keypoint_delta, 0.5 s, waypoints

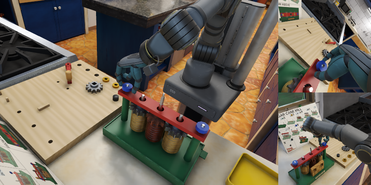R 3 310 427, 0 100 0, -81 0 58, 21, tips 13 16 104, 12 63 105, 6 36 62. Base. Camera 471, 7 61 79, 99 -11 0

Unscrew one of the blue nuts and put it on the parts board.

R500500500483500513517500488t501515498i502484497m500500497 B500500500
